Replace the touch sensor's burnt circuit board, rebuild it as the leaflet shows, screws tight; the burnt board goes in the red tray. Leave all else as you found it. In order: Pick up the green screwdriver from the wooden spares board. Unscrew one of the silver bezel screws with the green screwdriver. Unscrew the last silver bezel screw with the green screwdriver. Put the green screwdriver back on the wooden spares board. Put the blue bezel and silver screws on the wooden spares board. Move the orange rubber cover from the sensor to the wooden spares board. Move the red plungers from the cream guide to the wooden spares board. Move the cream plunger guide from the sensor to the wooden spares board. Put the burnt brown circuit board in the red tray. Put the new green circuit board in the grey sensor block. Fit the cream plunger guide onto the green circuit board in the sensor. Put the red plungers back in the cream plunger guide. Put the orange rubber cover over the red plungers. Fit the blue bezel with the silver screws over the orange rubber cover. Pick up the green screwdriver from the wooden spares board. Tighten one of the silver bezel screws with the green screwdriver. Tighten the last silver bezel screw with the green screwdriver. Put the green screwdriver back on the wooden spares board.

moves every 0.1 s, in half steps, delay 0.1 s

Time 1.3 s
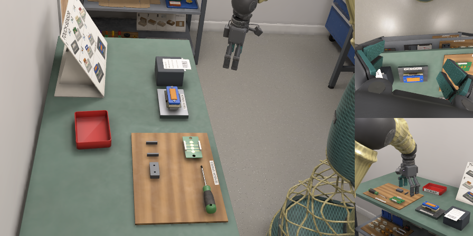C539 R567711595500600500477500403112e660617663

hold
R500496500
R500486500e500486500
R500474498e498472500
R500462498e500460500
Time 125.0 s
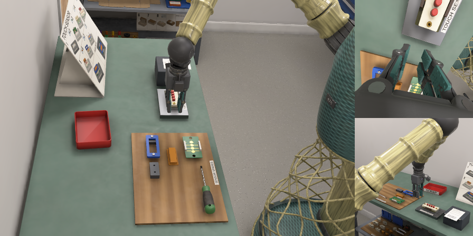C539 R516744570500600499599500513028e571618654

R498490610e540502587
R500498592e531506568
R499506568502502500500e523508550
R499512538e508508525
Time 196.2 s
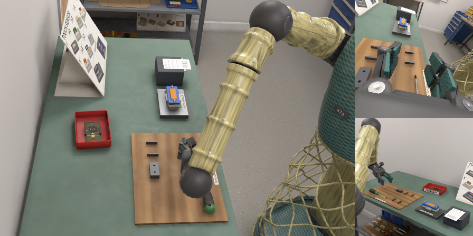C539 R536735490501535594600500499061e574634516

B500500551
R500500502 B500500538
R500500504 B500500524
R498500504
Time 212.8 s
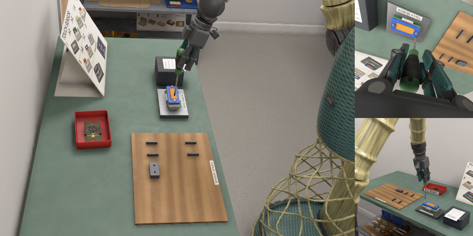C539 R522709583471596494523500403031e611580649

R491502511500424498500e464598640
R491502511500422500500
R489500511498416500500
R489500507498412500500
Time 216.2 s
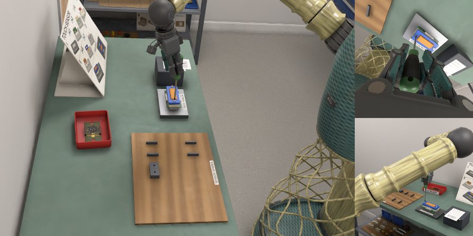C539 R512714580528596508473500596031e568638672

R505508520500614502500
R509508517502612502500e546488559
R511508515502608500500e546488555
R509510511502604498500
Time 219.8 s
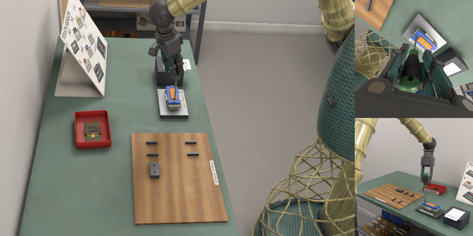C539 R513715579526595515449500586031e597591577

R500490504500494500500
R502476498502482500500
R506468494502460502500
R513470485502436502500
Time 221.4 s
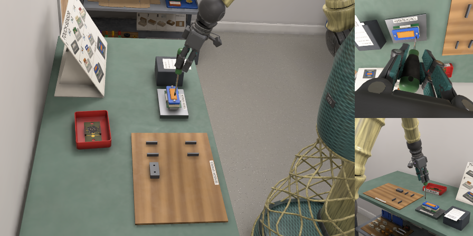C539 R522709582471595504487500401031e612577639

R497500512500420498500e473564653
R495502512500420498500e469582654
R493502514500420500500e470594646
R491502513498418500500e469600630
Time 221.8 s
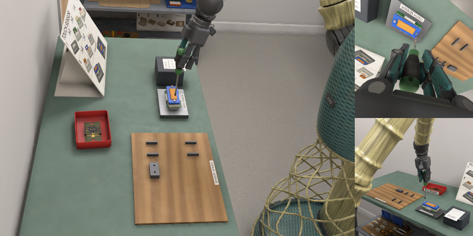C539 R521709584473596489540501408031e607588663

R489500511498416500500e466604608
R488500505500416500500e464602586
R486502503500414500500
R486500501500412500500
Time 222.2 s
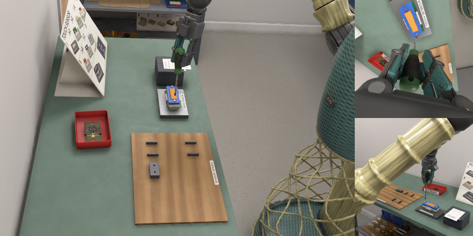C539 R519709587488596474590500457031e597615690

R488500497500412500500
R486500495500410500500e454562505
R484500495498406500500
R484502493498404500500
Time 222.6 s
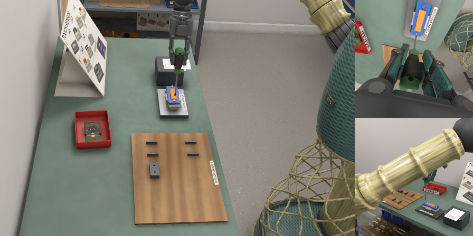C539 R515709586507596472597500524031e587629691

R489500485500400500500
R493498483500396502500e443526452
R491498481500392500500e445524448
R493500483500390500500e450518442
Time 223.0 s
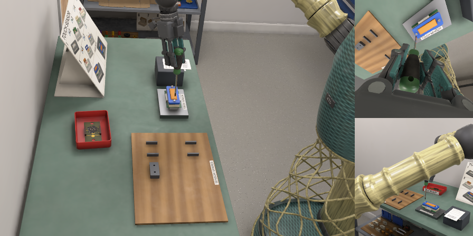C539 R513709584523596482561500580031e578634684

R497502480500388500500e458512443
R505500480500386502500e464506445
R509498481502400502500e475502458
R507498484502420500500
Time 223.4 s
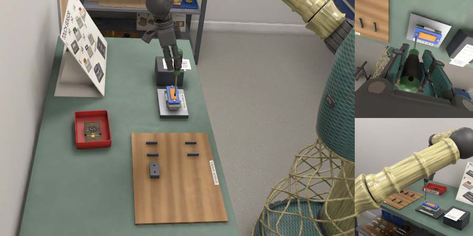C539 R513709580528596508471500596031e568637670

R505498492500452500500
hold
R502500500500498500500
hold
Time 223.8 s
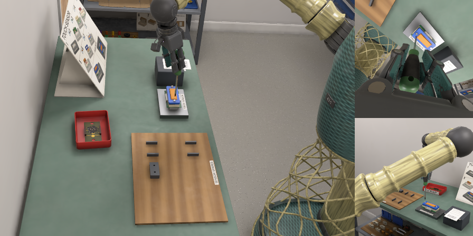C539 R514709579524596516444500583031e567637668

hold
hold
R500498500
R498500500
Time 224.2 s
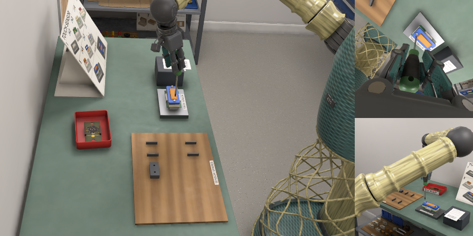C539 R514709579524596517444500583031e567637668

hold
hold
hold
R502512500
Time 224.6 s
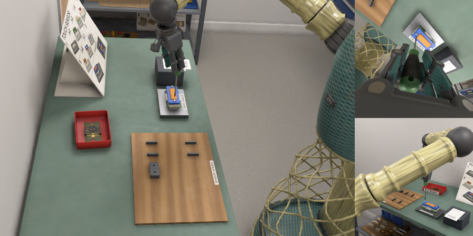C539 R513709579524596517444500583031e567637668

R500526500
R500528500
R500520498500504500500
R498510502500530500500e501510512
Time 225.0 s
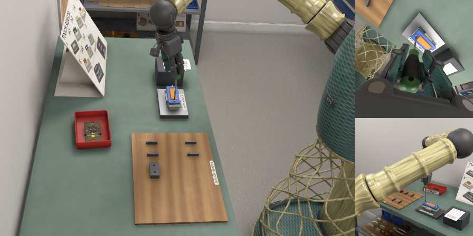C539 R513714579525596516445500584031e566638668

R495508508500560500500e508508523
R495508516498588500500e519504537
R499508518500608502500e530500552
R503508518502614502500
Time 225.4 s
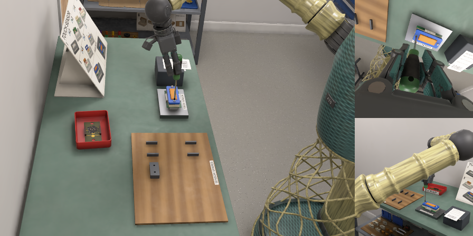C539 R512714582530596498504500600031e570639675

R505510518502612500500
R509510517502610500500
R513510515502606500500e552482554
R513510511502600498500e549480545
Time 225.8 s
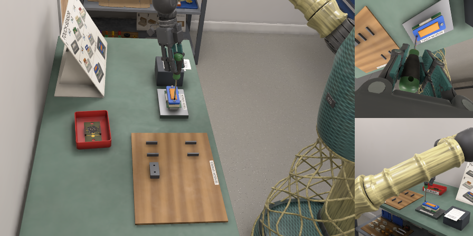C539 R514714585520596479570501572031e577636685

R512510507502596496500e546470531
R514510503502594496500e545458519
R518510501502592498500e544450507
R518510499502590498500e539440493
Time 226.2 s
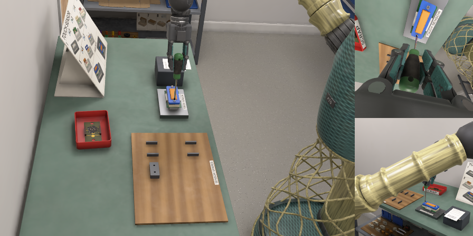C539 R517714586498595470600502498031e591626694

R516510499500586496500
R512508495500584494500
R513508493500584494500
R515508487502584496500e523400405
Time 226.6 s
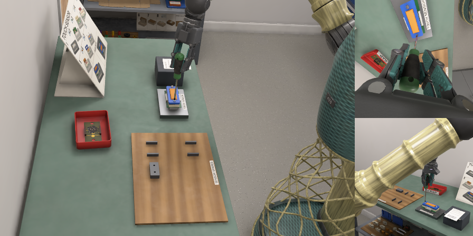C539 R519715586480595476579501438030e599609685

R513508485502584496500e520400385
R507508486500584494500
R505508484500584494500
R505508484500586496500e515426347
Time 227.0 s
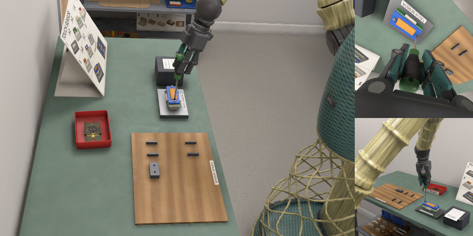C539 R521715583471595492527500404030e605587657

R505508482500586498500
R499506484498590496500
R495506484498596496500e502478354
R493506485498604498500e498490360
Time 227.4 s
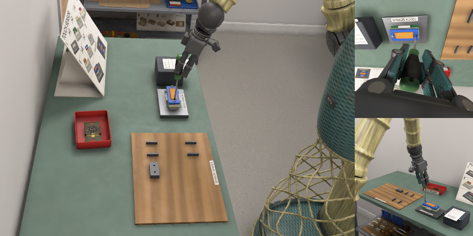C539 R521715580474596513460501408030e608577623

R491506487498612502500e493502363
R487506487500616502500e485516371
R485506491500616502500e478526386
R482508495502616502500e474530406
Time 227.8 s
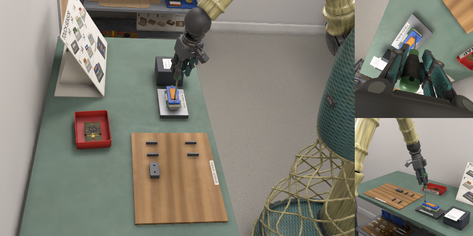C539 R518715577493596528404501471030e605580598

R484508501502618504500e469536424
R486508505502618504500e470536438
R483508509502618502500e469534452
R489508511502606502500e472530464
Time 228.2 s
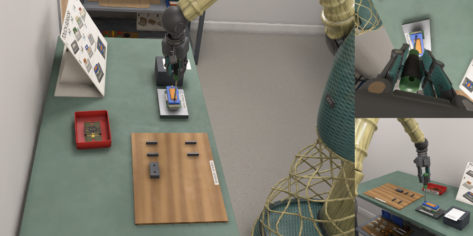C539 R514715578517596523417502556030e598587586

R493508510504586502500e482520475
R498508506504554502500
R502508502504524502500
R500508502502506500500
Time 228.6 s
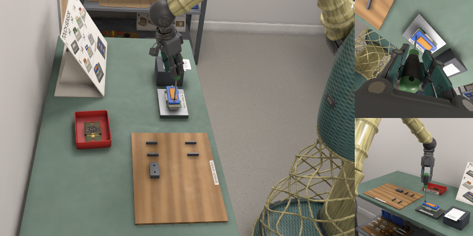C539 R513715579525596514449500586030e596590583

hold
R500508504
R504498502502496502500
R504482500502490502500
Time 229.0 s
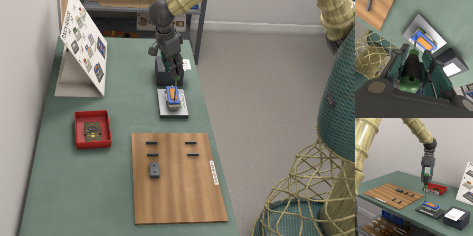C539 R513715579525596514449501586030e596589584

R502470496502472500500
R507468490502450500500
R511480487502424500500e529476514
R515490489500400500500e532470530
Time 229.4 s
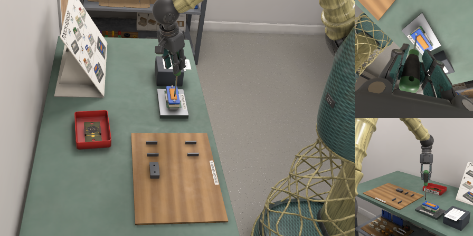C539 R514710578517596524421499561030e601585585

R519496493500386500500e533466542
R520498497500384500500e536464557
R520500499500386500500e533468572
R520500503500386500500e528470592
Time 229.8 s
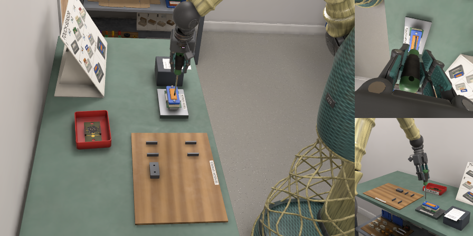C539 R518709577496596529401500489030e607580592

R518500507500386500500e522476612
R515500515498384500500
R509500517498390498500
R505498514500400498500e496518648
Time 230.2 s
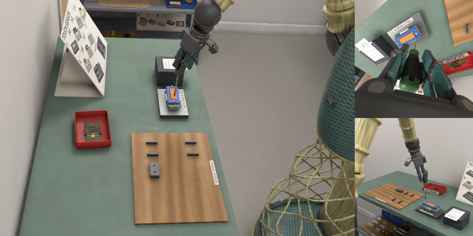C539 R521709580474596513454500411030e611575624

R505500514500408500500e488534652
R503502514500412500500e483548657
R499502514500414500500e477566655
R497502514500414500500e475582653
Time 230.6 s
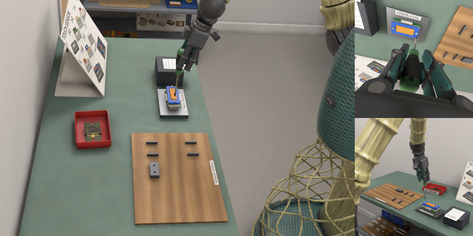C539 R522709583471596494521501402030e607585657

R495502514500416500500e474594643
R493500512500416500500
R491500509500414500500
R487500509498414500500e468602586
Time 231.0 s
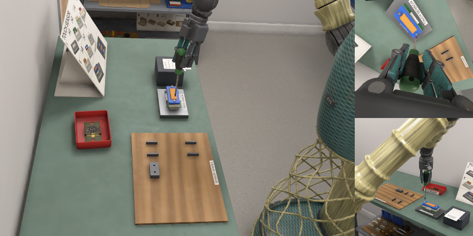C539 R520709586481596478576501435030e601606684

R487502507498414500500e464598564
R488502505500414500500e461584539
R486500501500414500500e457568517
R486498495500414500500e454556501
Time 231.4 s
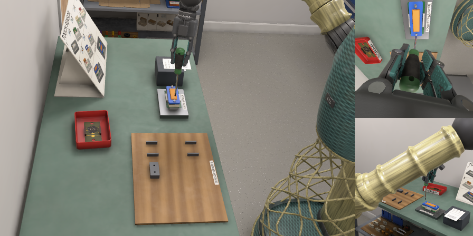C539 R517709587499596471600500495030e593625694

R485500491500410500500e451548487
R485502491500406500500
R487500489500404500500
R489498485500398500500
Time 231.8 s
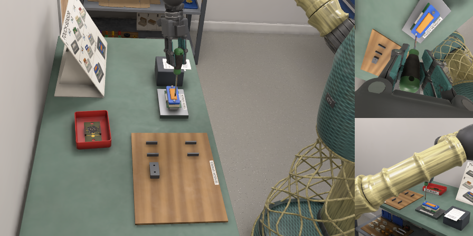C539 R514709586518596477579500561030e582633688

R493498483500394502500e447522448
R491500481500390500500e450522446
R495502482500388500500e454514443
R499500480500386500500e462508445
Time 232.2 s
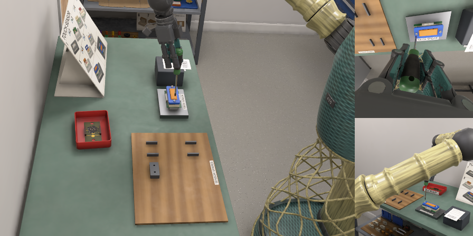C539 R512709582529596497508500600030e571637676

R505498480500396500500e471504454
R507498482502414500500e482502467
R509500491502442502500
R504500498500474500500
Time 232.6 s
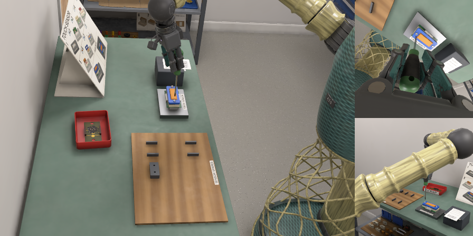C539 R513709579525596515449500586030e567638670

R500498500
hold
hold
R500514498
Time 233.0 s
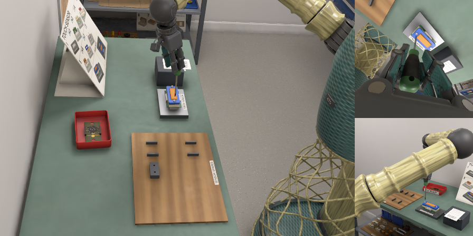C539 R513709579524596516444500583030e566638669

R498526498
R498528498
R500520498500504500500
R502512504500530502500
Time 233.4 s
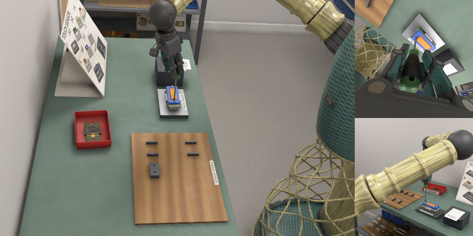C539 R513715579525595516445500584030e565640668

R497508508500560502500e508508525
R495510516498588500500
R497510520498608500500
R501510520500614500500e540494559
